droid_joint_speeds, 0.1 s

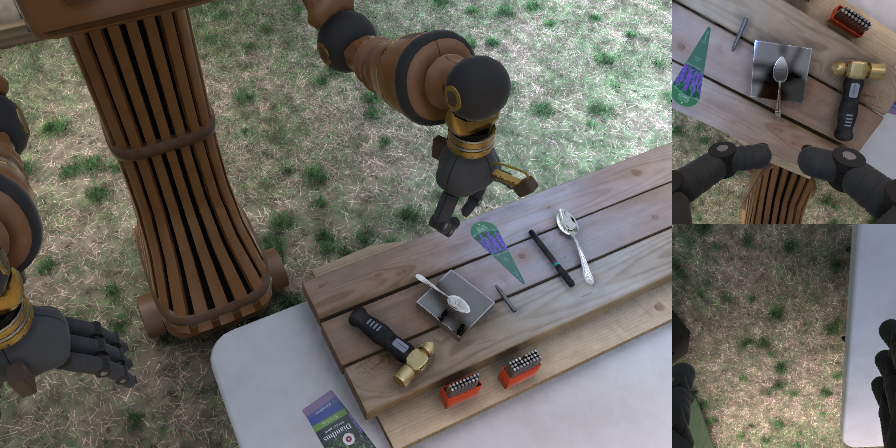R joints 53 0 61 0 -114 -90, 700 -237 1062, 0 0 -100, 0 100 0, 126, tips 0 -75 145, 23 74 147, 0 74 147, -23 74 147. L joints 40 11 77 7 -113 110, 658 331 1022, 8 3 -100, 40 -92 0, 16, tips 0 18 129, 23 -102 129, 0 -16 130, -23 -102 129. Torso joints 861. Camera 1084 -63 1713, -56 26 -79, 41 91 0

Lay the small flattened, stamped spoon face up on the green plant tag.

[-0.02, 0.00, 0.00, 0.00, 0.02, 0.00, 0.00, 0.000, 0.000, 0.000, 0.000, 0.000, 0.000, 0.000, 0.000, 0.000, 0.000, 0.000, 0.000, -0.02, 0.00, -0.01, 0.00, 0.02, 0.00, 0.87, 0.000, 0.000, 0.000, 0.000, 0.000, 0.000, 0.000, 0.000, 0.000, 0.000, 0.000, 0.000, -0.082]
